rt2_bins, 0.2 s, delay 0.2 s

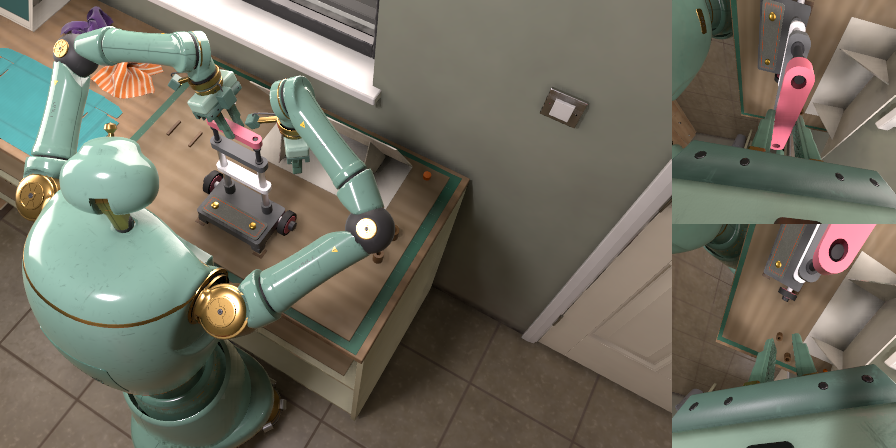R 442 -160 1144, -3 1 -100, 76 65 -1, 24. L 433 0 1167, 0 -35 -94, 100 0 0, 25. Base. Camera -167 -631 2248, 41 25 -88, 52 -85 0

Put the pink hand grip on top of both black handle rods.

0 128 128 128 128 128 128 200 128 128 125 128 128 128 255 128 128 128
